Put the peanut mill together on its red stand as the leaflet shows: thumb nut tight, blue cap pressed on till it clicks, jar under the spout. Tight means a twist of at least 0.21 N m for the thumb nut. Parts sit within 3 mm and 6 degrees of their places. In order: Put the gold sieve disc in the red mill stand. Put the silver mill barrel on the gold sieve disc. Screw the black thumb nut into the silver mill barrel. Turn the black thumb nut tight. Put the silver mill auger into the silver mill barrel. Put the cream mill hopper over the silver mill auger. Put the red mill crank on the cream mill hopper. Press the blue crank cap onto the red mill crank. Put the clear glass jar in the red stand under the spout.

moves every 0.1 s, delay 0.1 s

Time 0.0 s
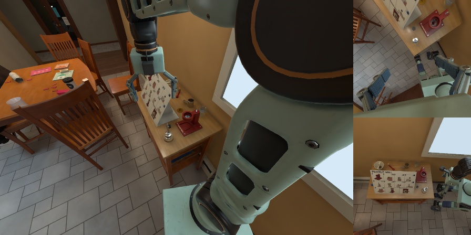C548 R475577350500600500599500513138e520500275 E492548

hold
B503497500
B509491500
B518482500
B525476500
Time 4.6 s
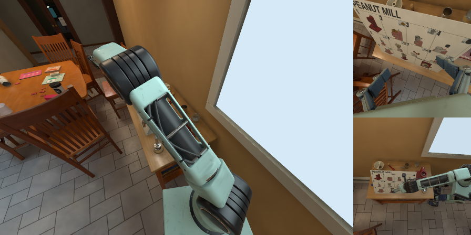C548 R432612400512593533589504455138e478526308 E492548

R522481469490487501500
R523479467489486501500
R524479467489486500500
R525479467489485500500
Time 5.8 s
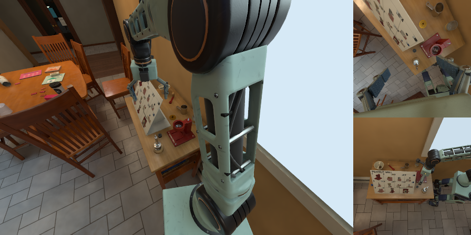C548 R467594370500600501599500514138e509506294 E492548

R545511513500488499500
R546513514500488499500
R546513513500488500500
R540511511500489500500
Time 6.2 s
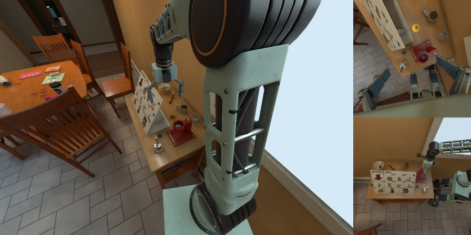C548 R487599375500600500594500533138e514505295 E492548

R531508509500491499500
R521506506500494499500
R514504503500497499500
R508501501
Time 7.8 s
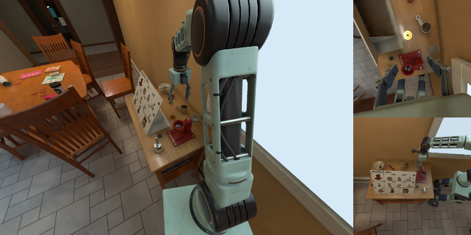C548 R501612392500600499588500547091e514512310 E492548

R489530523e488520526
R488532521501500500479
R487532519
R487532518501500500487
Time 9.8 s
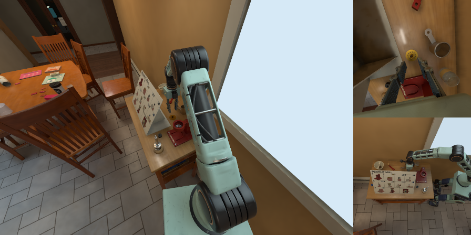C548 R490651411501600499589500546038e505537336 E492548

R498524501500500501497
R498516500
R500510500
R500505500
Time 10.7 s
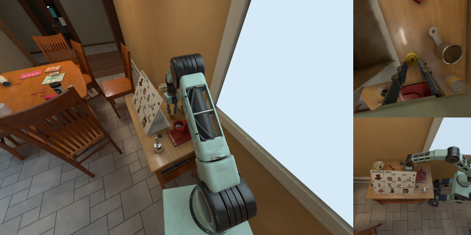C548 R489661412500600499588500547034e504543340 E492548

R500509500
R500511500
R500511500
R500511500500500499500
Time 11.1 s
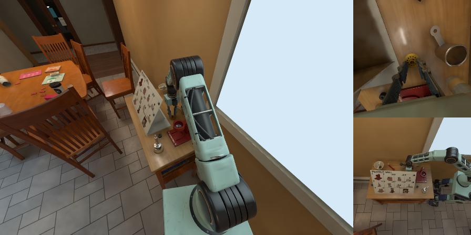C548 R489665412500600499588500547031e504545341 E492548

R500509501
R500505501
R501502500501500500500
R500501500501500500497
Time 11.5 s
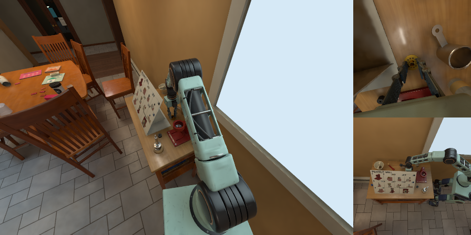C548 R489668412501600499588500547031e503547342 E492548

hold
hold
hold
hold
R500501500500500500481
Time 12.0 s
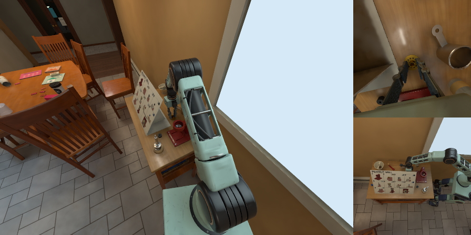C548 R489668412501600500588499547028e503547342 E492548

hold
R501500500
hold
hold
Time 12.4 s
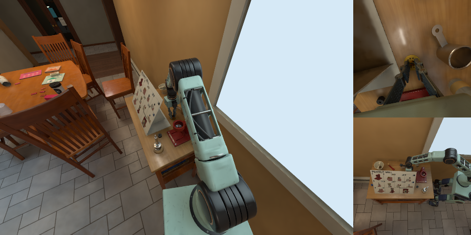C548 R490668412501600500588499547017e503547342 E492548

R500500500
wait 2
R500495500
R501489499
R501480498
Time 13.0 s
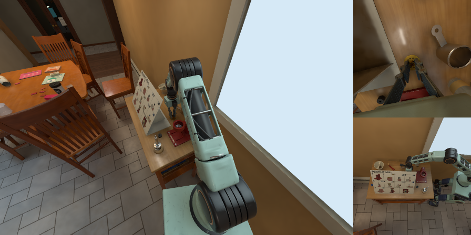C548 R490667412501600500588499547017e503547342 E492548

R502472497
R502465496
R503462494499500500500
R505460491
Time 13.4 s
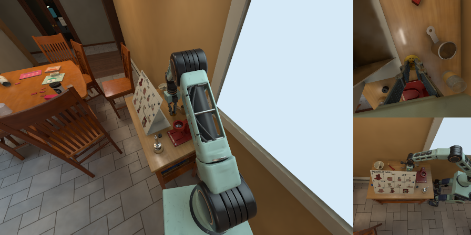C548 R491652410501600500588499547017e505537336 E492548

R507461488
R508462484
R508464481
R508465479
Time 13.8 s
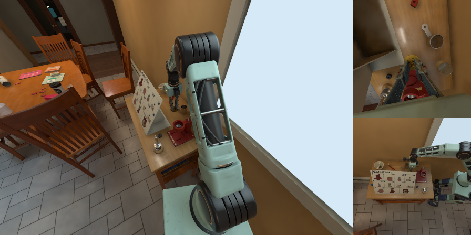C548 R494636403500600500588499547017e509525326 E492548

R508467479
R508472475
R508479471
R507487465
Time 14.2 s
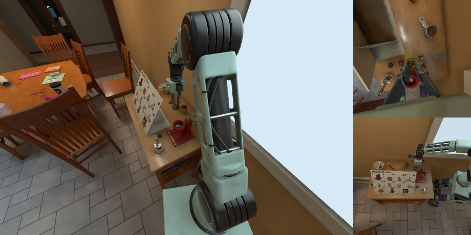C548 R497624394500600500588500547017e511517317 E492548

R507494462
R506501461499500500500
R505505463
R503510469
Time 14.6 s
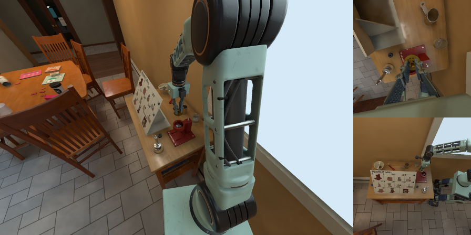C548 R500623378500600500589500546017e514509304 E492548

R502512476
R501511485
R500508492
R500504496
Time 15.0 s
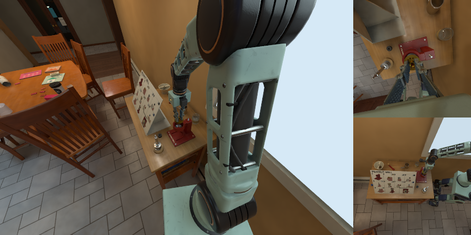C548 R500628368500600500588500547017e516506299 E492548

hold
hold
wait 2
R500501500
R500502500
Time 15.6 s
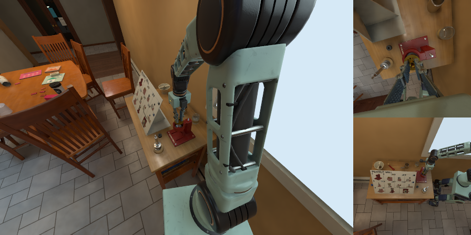C548 R501628368500600499588500547017e516506298 E492548

R500503500
R499504500
R499505500
R500505501
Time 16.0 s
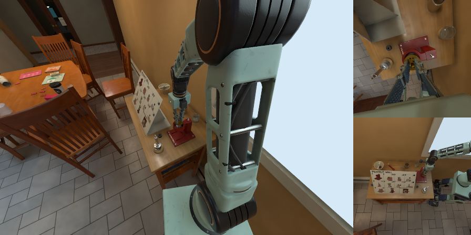C548 R500630368500600499588500547017e515507299 E492548

R500505501
R500505500
R500506500
R500506500
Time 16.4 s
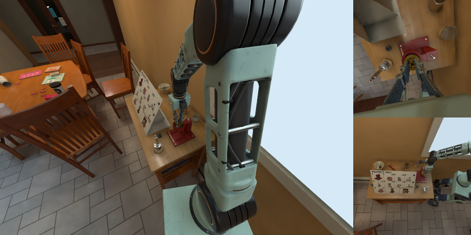C548 R500632368500600499588500547017e515508301 E492548

R500506500
R500505500
R500505500
R500505500
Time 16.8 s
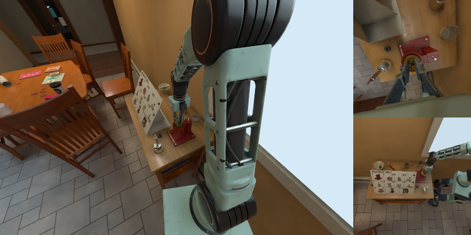C548 R500635368500600499589500547017e515508302 E492548

R500505500
R500505500
R500506500
R500506500
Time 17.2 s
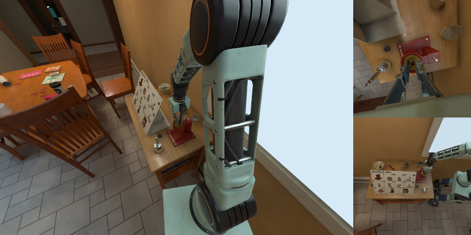C548 R500637368500600499589500547017e514509304 E492548

R500505500
R500505500
R499505500
R499505500
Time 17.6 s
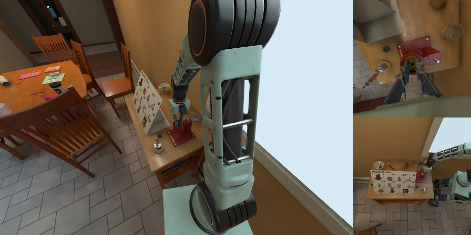C548 R500640368500600499588500547017e514510305 E492548

R500505500
R500505500
R500500500
hold
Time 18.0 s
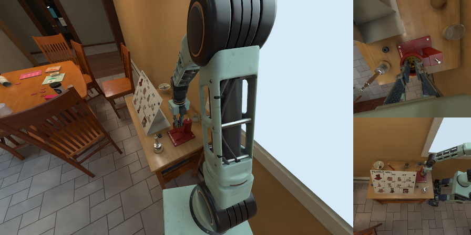C548 R500641368500600500589500547017e513510306 E492548

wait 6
R500501499
hold
R501502499
R501503499
R501505499
R501506500
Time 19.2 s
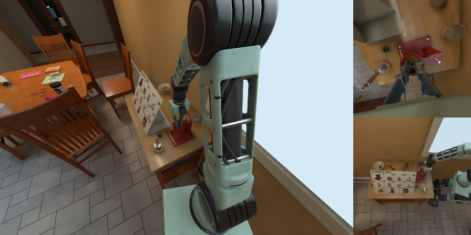C548 R500641368500600500588500547017e513510306 E492548

R500500500500500500500
hold
hold
hold
hold
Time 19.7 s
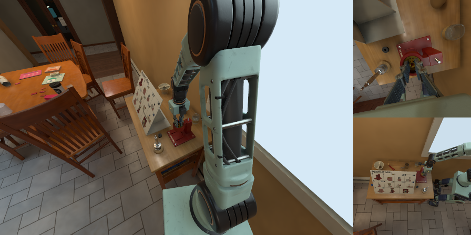C548 R500640368500600500588500547017e514510306 E492548

hold
R501500500500500500514
R501500500500500500505
hold
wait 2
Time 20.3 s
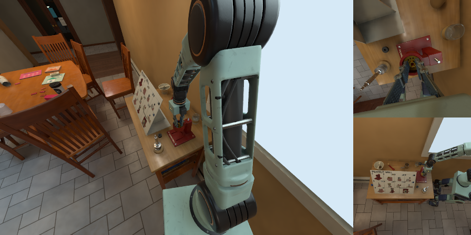C548 R500640368500600500588500547022e514510306 E492548

hold
R500497499
R500492499
R500486500
R499481501500500500506
R500476501
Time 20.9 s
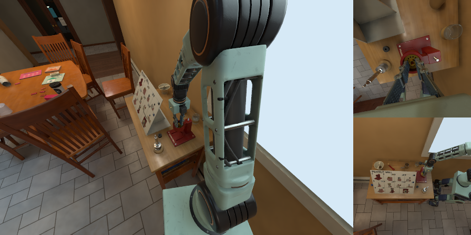C548 R500637368500600500588500547022e514509303 E492548

R500472502500500500527
R501475502
R500480502500500500540
R500486502500500500529
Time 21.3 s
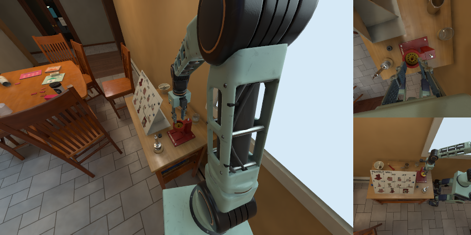C548 R501625368500600500588500547052e517506297 E492548

R500492501
R500497501
R500499500
hold
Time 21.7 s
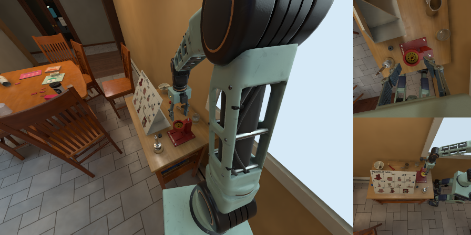C548 R501622369500600500588500547075e517505296 E492548

hold
R501500505500499500500
R503500511500498500500
R506501519499497500500
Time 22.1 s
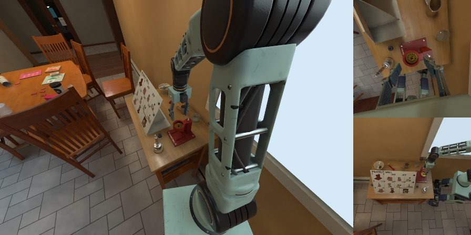C548 R501622370500600500588500548075e517505296 E492548

R508501526500496500500
R510501534500494500500
R512501540500493500500
R513501542500494500500
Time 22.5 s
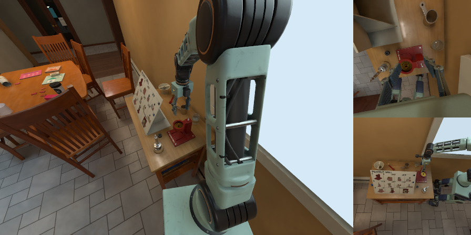C548 R505622383500600499584500554075e516509305 E492548

R512501543501493500503
R510503542501493500503
R509506542501493499500
R507510541501493500500
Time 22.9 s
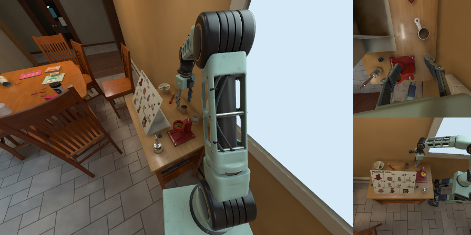C548 R510623401500600499578501562078e517518319 E492548

R505514539501493500500
R503518537501493500500
R502521533501494500500
R502526527501495500500
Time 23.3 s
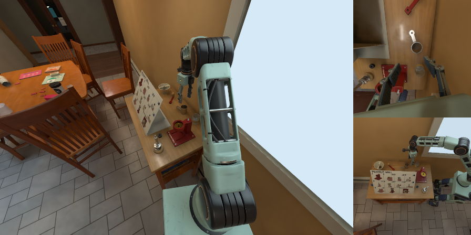C548 R512630418501600499571501570078e518531334 E492548

R501530520501497500500
R501530513501498500500
R500527507
R500520503
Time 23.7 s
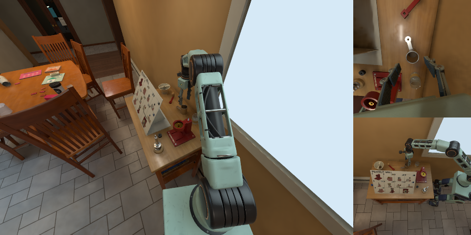C548 R512643426501600499568500574078e518545344 E492548

R500513501
hold
R500501500
hold
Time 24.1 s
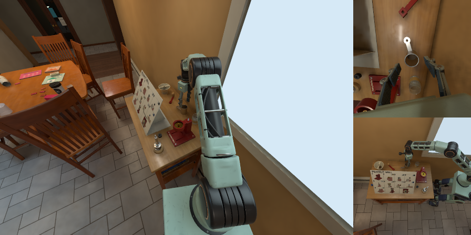C548 R512647426501600499568500574078e518546345 E492548

hold
R500505500500500500497
R500510500500500500495
R499518499
R499523499
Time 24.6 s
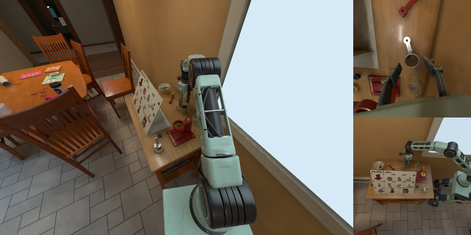C548 R512649426501600499568500574073e518547345 E492548

R500526499
R500523500501500500495
R500517500
R499511499
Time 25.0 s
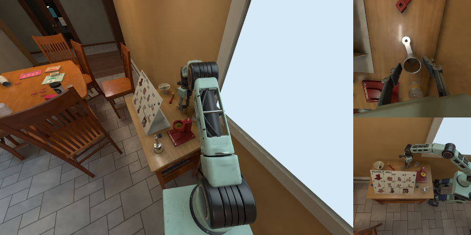C548 R512660426501600500568500574068e518552347 E492548

R500505500
hold
R500500500
hold
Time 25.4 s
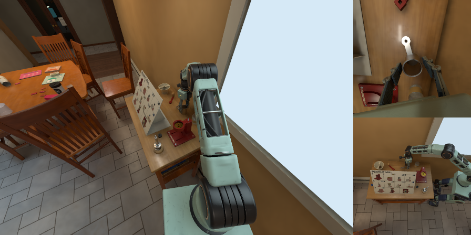C548 R512662426501600500568500574068e518552348 E492548

R500500500500500500476
hold
hold
hold
hold
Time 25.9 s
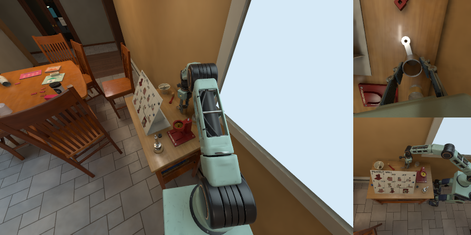C548 R512662426501600500568499574054e518552348 E492548

hold
hold
hold
R500495500
R500489499500501500500
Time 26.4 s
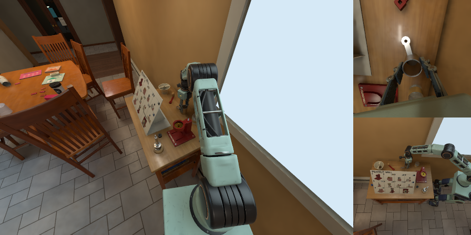C548 R512662426501600500568499574053e518552348 E492548

R500480498500502500500
R499473498500502500500
R500465498500502500500
R500460498500503500500
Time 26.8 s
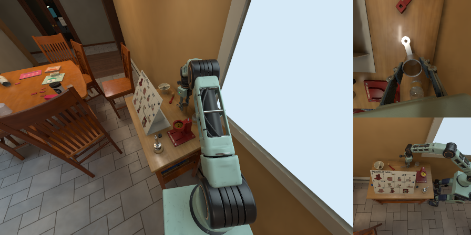C548 R512655425501600500569499572053e518548345 E492548

R501457497499504501500
R500459496499505501500
R500465494500507500500
R498470490500510500500
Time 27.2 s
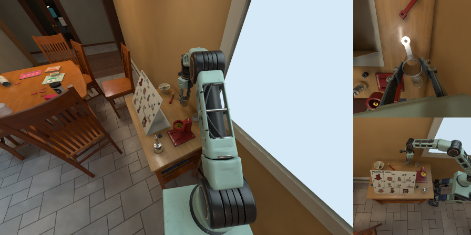C548 R512635424500600500574500567053e518538339 E492548

R498477486499514500500
R498481485499516500500
R497483483500517500500
R498483483500517500500
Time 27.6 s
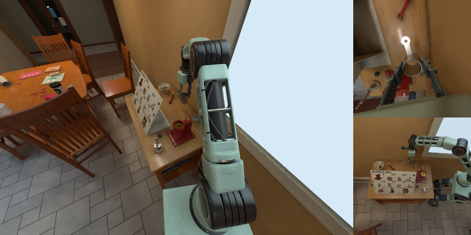C548 R511627418500600500585500552053e517532334 E492548

R498483483499517500500
R498483483499518500500
R498483483500517500500
R498483482500517500500
